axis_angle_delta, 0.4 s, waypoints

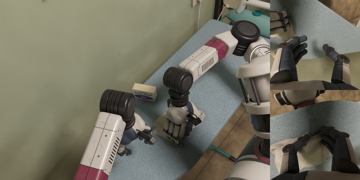R 489 -16 903, -21 19 -96, 21 97 15, 30, tips 0 -25 144, 23 24 147, 0 24 147, -23 24 147. L 555 150 1007, 0 -11 -99, 0 99 -11, 44, tips 0 32 145, 23 -30 147, 0 -30 147, -23 -30 147. Camera 191 434 1796, 49 -43 -76, -75 -65 -11

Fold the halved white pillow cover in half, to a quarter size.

right position: -0.1 0.1 -0.1; rotation: 0.53 -0.13 -0.84 1.2; gripper: 1.5; thumb: 0.0 1.0 -0.3; index: 0.0 -0.6 -0.2; middle: 0.0 -0.7 -0.2; ring: 0.0 -0.6 -0.2
left position: 0.0 0.0 0.0; gripper: 4.4; thumb: 0.0 0.0 0.0; index: 0.0 0.0 0.0; middle: 0.0 0.0 0.0; ring: 0.0 0.0 0.0
